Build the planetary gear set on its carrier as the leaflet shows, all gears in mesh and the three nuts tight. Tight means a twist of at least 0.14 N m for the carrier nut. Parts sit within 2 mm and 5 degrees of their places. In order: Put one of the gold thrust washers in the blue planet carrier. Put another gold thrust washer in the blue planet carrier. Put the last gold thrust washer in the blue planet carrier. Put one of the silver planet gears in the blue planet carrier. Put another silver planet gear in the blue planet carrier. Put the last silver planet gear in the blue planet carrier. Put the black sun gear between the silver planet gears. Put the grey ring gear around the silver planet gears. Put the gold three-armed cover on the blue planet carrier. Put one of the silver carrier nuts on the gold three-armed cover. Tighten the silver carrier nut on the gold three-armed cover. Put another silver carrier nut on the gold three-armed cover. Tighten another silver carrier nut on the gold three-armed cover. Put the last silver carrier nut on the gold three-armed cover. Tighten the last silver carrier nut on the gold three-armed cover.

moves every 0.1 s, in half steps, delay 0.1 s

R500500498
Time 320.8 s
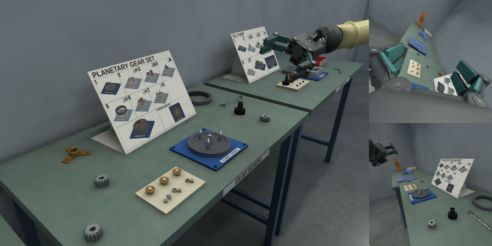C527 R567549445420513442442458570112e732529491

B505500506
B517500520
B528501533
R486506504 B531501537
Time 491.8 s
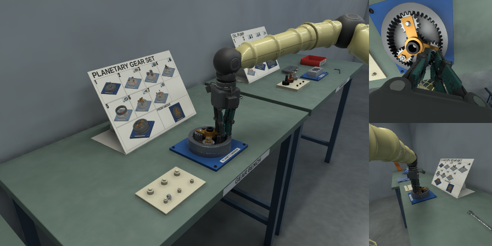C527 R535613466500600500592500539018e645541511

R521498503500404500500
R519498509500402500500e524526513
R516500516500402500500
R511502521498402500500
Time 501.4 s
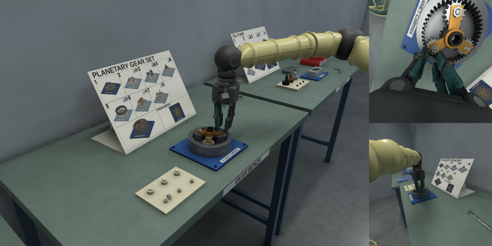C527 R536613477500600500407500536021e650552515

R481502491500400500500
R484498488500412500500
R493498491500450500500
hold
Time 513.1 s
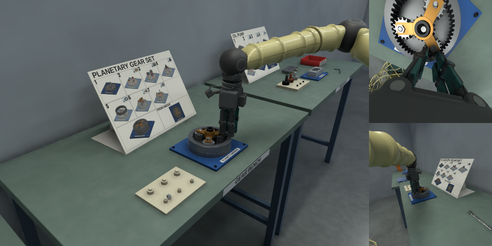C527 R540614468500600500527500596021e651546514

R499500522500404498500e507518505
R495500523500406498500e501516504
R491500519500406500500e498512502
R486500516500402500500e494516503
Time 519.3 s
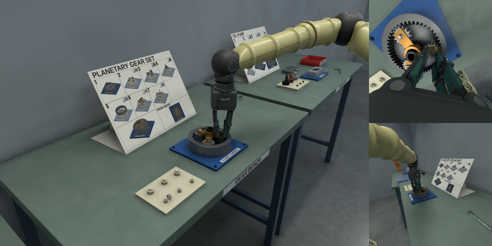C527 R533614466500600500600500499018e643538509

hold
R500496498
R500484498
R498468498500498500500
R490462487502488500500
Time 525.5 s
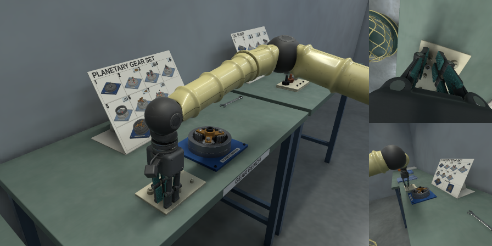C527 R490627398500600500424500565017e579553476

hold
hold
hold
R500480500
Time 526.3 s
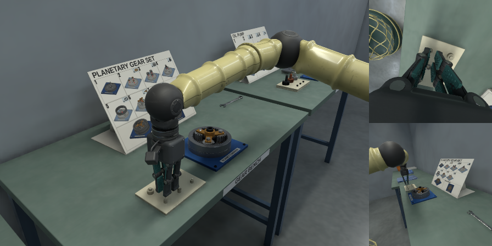C527 R491615402500600500423500563013e583548479

R525446581500492500500
R529460593500490498500
R532470599500490498500
R532478599500492500500e563504550
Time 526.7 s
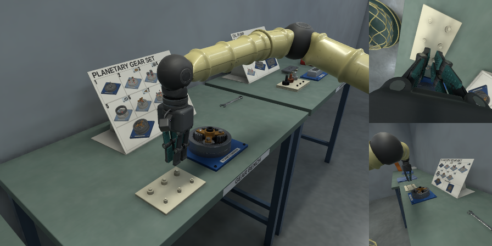C527 R497606421500600500418500558013e596544489

R532484599502492500500
R532492601502490498500
R532494601500490498500
R532500601500490500500
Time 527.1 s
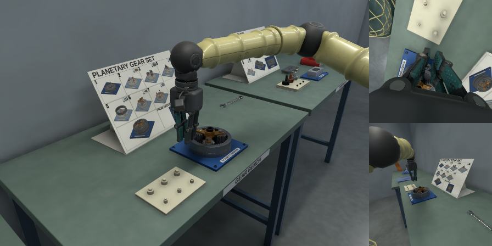C527 R505603444500600500414500552013e611546499

R532506601500490500500e562520538
R529514595500492500500
R525520583502492500500
R520524560502494500500
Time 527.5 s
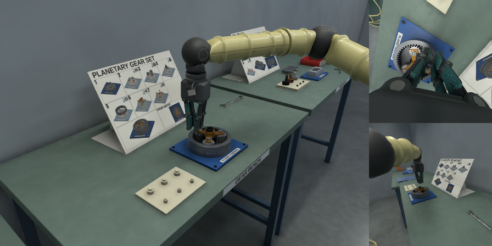C527 R511605462499600499412500547013e621549506

R513526537
R504516516
hold
R500498498
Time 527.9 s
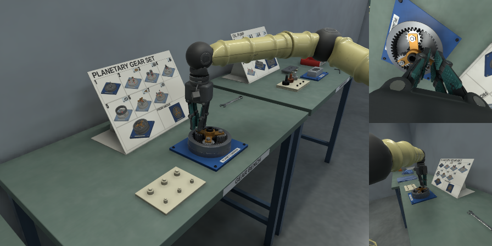C527 R513610469500600500411500545013e627552508

hold
R500502500
R498508498500498500500
R497514496
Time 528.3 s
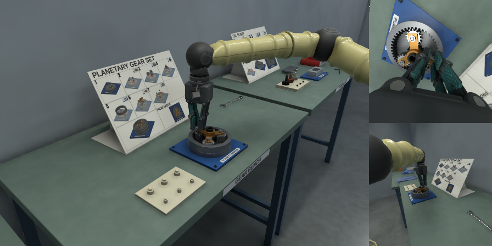C527 R513610469500600500410500544013e627552508

R500514498
R500512500500508498500
R495506505500544498500
R489502508500584500500e494496497
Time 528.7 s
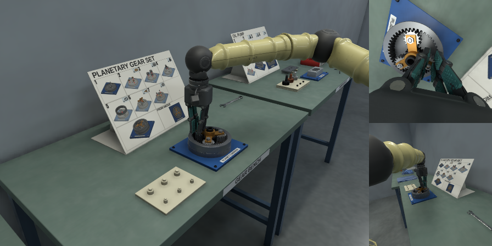C527 R513613469500600500418500557013e626552508

R487502512502602500500e495494497
R490502514502604500500e497490496
R494502515502604500500
R498502516502604500500
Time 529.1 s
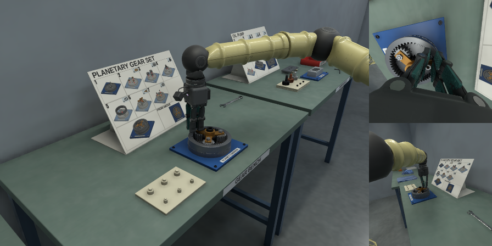C527 R511613472501600500472501596013e625551507

R502502516502604500500
R504502516502604500500e508490501
R508502515502604500500
R512502513502604500500
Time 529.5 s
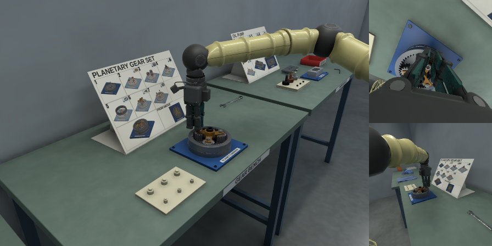C527 R511613477500600499558501582013e627547507

R514502510502602498500
R515502506502600498500e512484500
R515502504504600497500e514484500
R516502500502598498500e510482499
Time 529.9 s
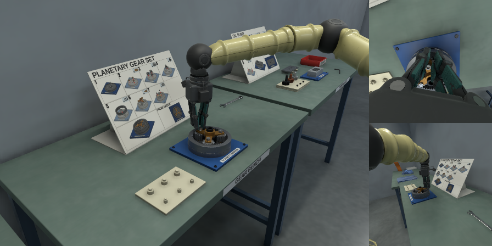C527 R515613479499600500598501518013e631543508

R516502498502600498500e510478497
R515502494502600498500e510478497
R515500492500600498500e507478495
R513500488500598498500e503478494
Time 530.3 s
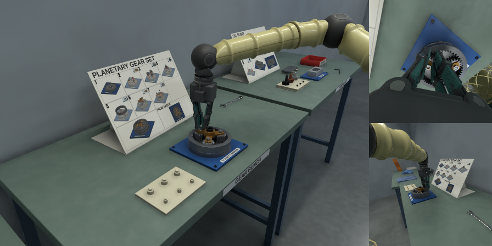C527 R518613478500600500583500445013e633539507

R510500486502598498500e503478494
R505498489500568498500
R501492494500528500500
R498490498500506500500
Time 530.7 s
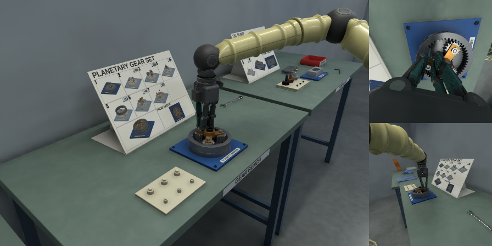C527 R520613476500600500547500412013e634535506

hold
hold
R500494498500500502514
R500496500500492502508
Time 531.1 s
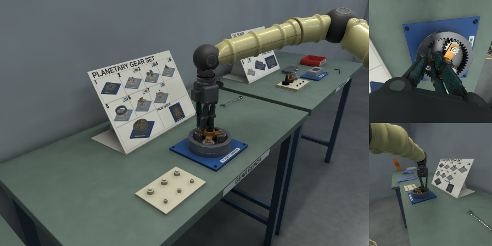C527 R520613476501600500546500411017e634535506

R499498508498458502500
R498500516498422500500
R493502521500406500500
R486502516500404500500e493528507
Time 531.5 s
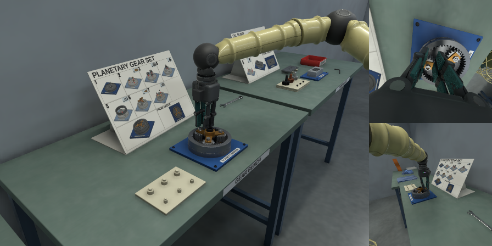C527 R519613479500600500583500444021e634538507

R481500511500404500500e486528504
R477500507500402500500e482522500
R476500501500402500500e480520499
R475498495500400500500e477518497
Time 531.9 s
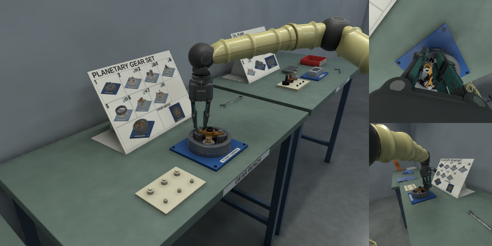C527 R514612481500600500599500515021e631543508

R476500489500400500500e477520497
R478500485500400500500
R481500480500396500500
R485500478498396500500
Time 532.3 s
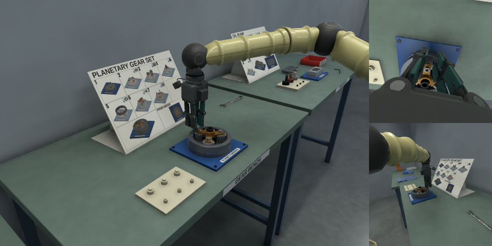C527 R510613479501600500568499574021e627546507

R491500475498396500500
R496500474500394500500e492518501
R504500473500392500500
R513500476498392500500
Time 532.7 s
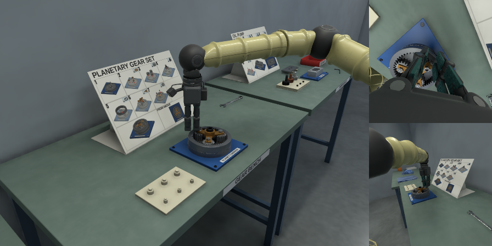C527 R509613473501600501483500599021e623550506

R516498482498392500500
R518500487498400500500e511518509
R513500494500436500500
R506500499500476500500
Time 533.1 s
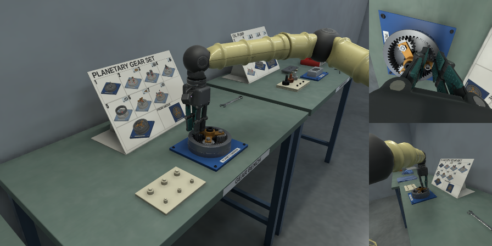C527 R512613470500600500425500566021e626553508

hold
hold
R500500500500508500479
R498500502500520500500
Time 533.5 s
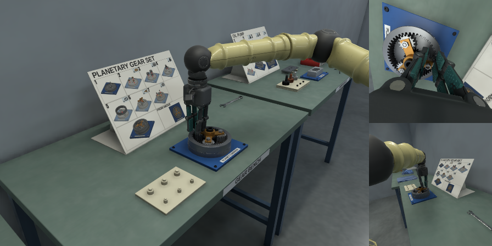C527 R512612470500600500425500566021e626553508

R495500507500552500500
R491500511500584500500
R492500515502600500500e497488496
R494500517502604500500e500492498
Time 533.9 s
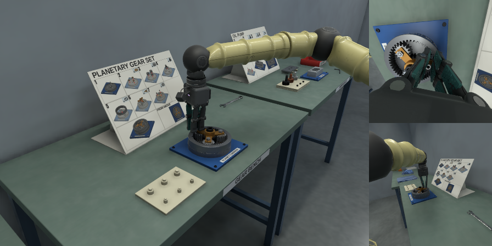C527 R511613472500600500462500592012e626551508

R498498516500602500500
R502498518502602500500
R506498517502602500500
R508498515502602500500
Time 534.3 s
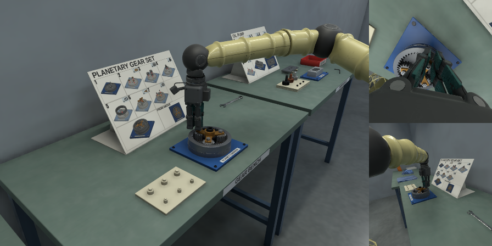C527 R511613476500600499539501592012e626548507

R512498513502604498500e510486501
R514498510502604498500e510488501
R515498508502602498500e510482499
R517498504502600498500e512480498
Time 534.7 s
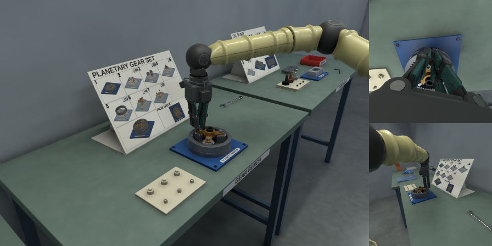C527 R514613478499600499596501528012e630544508

R516498502502598498500e512480498
R518498498502598498500e510478497
R518498496502598498500e512476496
R513498494500582498500e510480497
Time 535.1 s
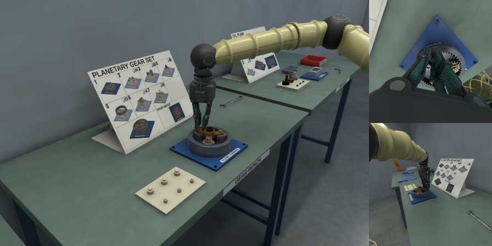C527 R518613478499600500589501454012e633540507

R508498497500548498500e501486496
R500498502500502498514e500500500
R493498511500448498509e494514503
R490498517500412498500e490520503
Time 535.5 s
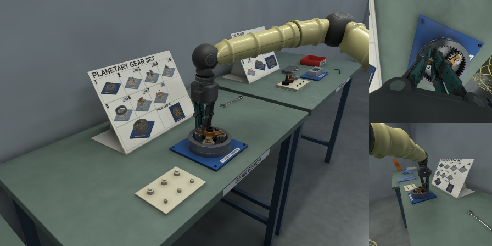C527 R518613479500600500588500452021e633539507

R484500514500402500500e488524504
R477500507500402500500
R476502501500402500500
R475500493500400500500
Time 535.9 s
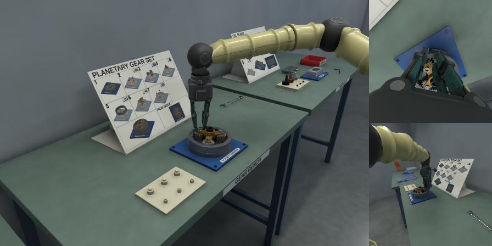C527 R514613481501600500597499524021e630544507

R478500487500396500500
R479498483498396500500e479520497
R483500478498394500500e482524498
R487502476500394502500e484518498
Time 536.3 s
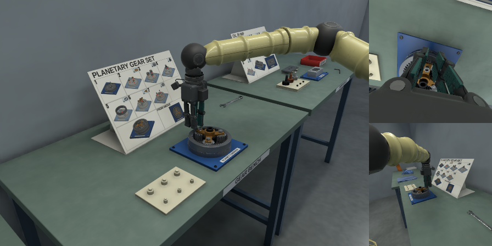C527 R509613477501600500550500586021e625548507

R492500473500394502500e488516500
R502500471500394500500
R509500475498394500500
R515498480498394500500
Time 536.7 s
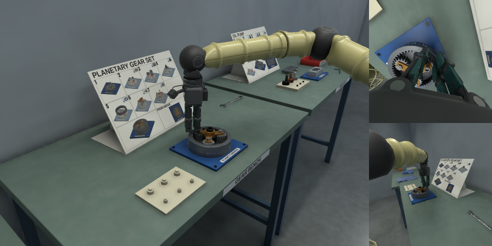C527 R509613472500600500472500596021e624551507

R520500487500394500500
R517500492500416500500e513514508
R508500497500462498500
R502500500500492498500
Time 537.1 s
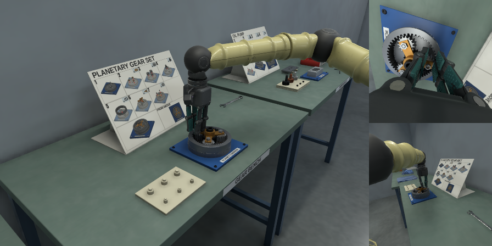C527 R512613470500600500424500565021e626553508

hold
R500498498500500500500
hold
R500500500500504500479
R500500500500510500500
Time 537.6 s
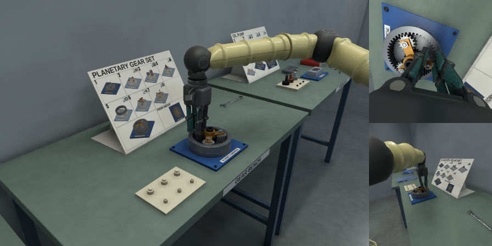C527 R512613470500600500424500565021e626553508

R496500503500532500500
R493498509500570500500
R492498513500596500500e497488496
R494498515502602500500e500492498
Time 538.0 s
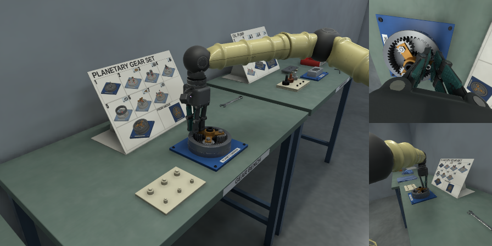C527 R511613471500600500453500588012e625551508

R498498516502602500500
R500498516502604500500
R504498518502604500500
R508498515502602500500e510486501
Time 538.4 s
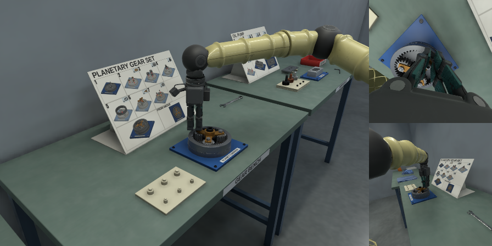C527 R511613475500600499530501596012e627548507

R510498515502602498500e510488501
R514498512502604498500e512484500
R515498510502604498500
R517498506502600498500
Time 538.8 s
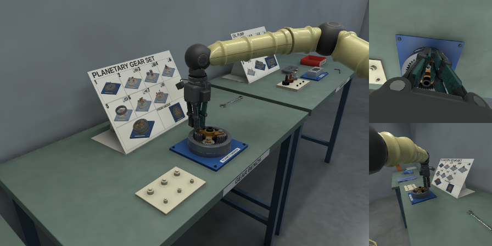C527 R513613478499600499589501546012e630545508

R516498502502598498500
R516498500502598498500e510484499
R518498496502600498500
R515498494502594498500
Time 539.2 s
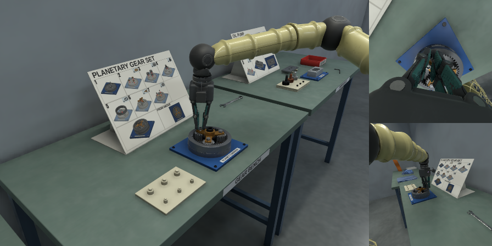C527 R516613478499600500598501481012e632542508

R511498494500566498500
R506498497500528498514
R499498506500474498509
R492498515500426498500
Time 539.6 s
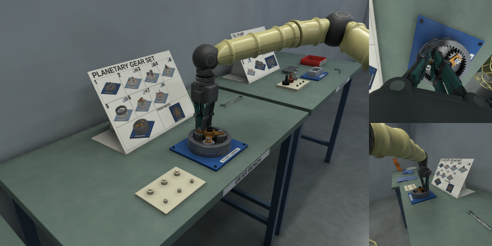C527 R518613477500600500580500439012e634539507

R486498518500404500500e491526505
R482498519500402500500e486526504
R479502509500402500500e480520499
R473500496500398500500e477520497
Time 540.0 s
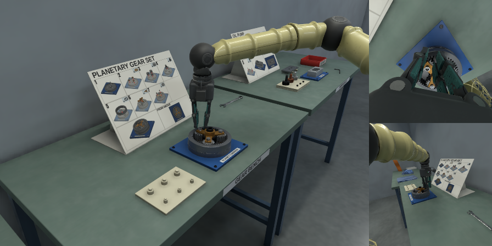C527 R516613481500600500600500495021e632543508

R474500487500398500500e475518495
R478500485500396500500e477516495
R481502480500394500500e479518497
R485500476500394502500e484518498
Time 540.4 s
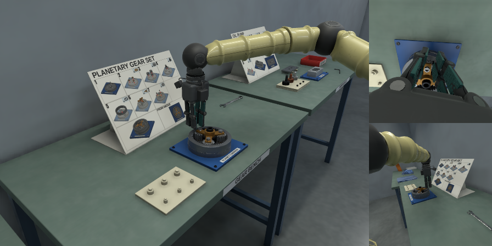C527 R510613479501600500567499574021e625548507

R490498473500394502500
R496500474500394500500
R505500475498394500500
R513500476498394500500
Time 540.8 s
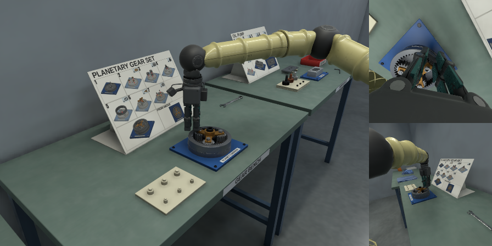C527 R508613473500600500492500600021e624550507

R518498483500392500500e511518509
R520498487500400500500e511518509
R513500494500440498500
R506500499500478498500
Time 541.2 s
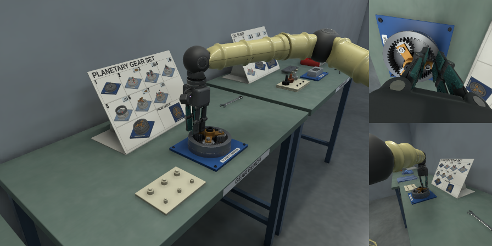C527 R512613470500600500426500568021e626553508

hold
hold
hold
hold
R488500500500542500500
